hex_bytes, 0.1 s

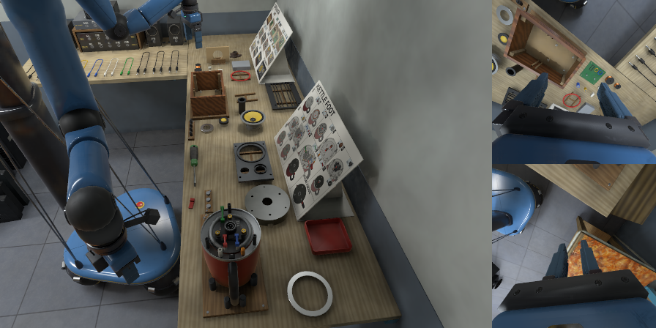R -259 638 312, 0 100 0, 72 0 -69, 26. L -230 571 1341, 0 100 0, -52 0 85, 94. Base. Camera 841, 0 70 71, 100 0 0

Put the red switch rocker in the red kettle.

90078B8657FA7F2775B7F800800800800800800000800800800
